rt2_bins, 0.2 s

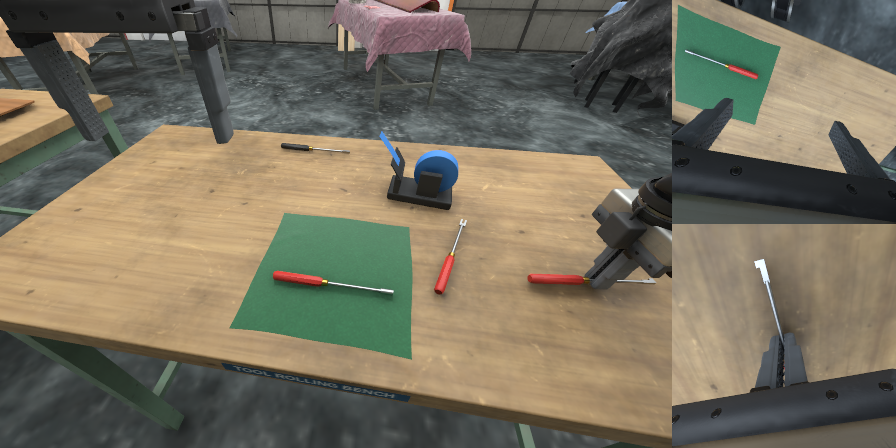R 392 -370 871, 0 0 -100, -100 -1 0, 4. L 363 177 1102, 0 0 -100, 0 100 0, 110. Base. Camera 123 4 1210, 73 3 -68, 5 -100 0

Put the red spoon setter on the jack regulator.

0 127 132 142 128 128 128 254 128 128 128 128 128 128 0 128 128 128
